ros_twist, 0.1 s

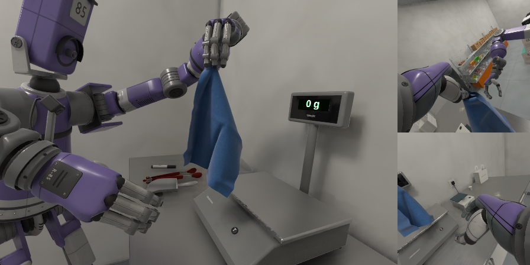R 520 -102 1127, 21 76 -61, 97 -26 1, 45, tips 15 17 124, 21 77 125, 4 77 126, -12 78 122. L 560 81 1372, 3 -42 -91, -8 90 -42, 0, tips 16 -43 123, 22 -55 126, 4 -52 124, -13 -47 122. Camera 713 -319 1290, -40 90 -17, 91 41 4

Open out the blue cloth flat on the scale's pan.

right_twist: {linear: {x: -0.003, y: 0.093, z: 0.054}, angular: {x: 0.31, y: -0.04, z: 0.26}}
right_gripper: {position: 0.039}
right_thumb: {thumb_x: 0.000, thumb_y: 0.010, thumb_z: -0.010}
right_index: {index_x: 0.000, index_y: 0.020, index_z: -0.010}
right_middle: {middle_x: 0.000, middle_y: 0.020, middle_z: -0.010}
right_ring: {ring_x: 0.000, ring_y: 0.000, ring_z: 0.000}
left_twist: {linear: {x: 0.000, y: 0.000, z: 0.000}, angular: {x: 0.00, y: 0.00, z: 0.00}}
left_gripper: {position: 0.000}
left_thumb: {thumb_x: 0.000, thumb_y: 0.000, thumb_z: 0.000}
left_index: {index_x: 0.000, index_y: 0.000, index_z: 0.000}
left_middle: {middle_x: 0.000, middle_y: 0.000, middle_z: 0.000}
left_ring: {ring_x: 0.000, ring_y: 0.000, ring_z: 0.000}
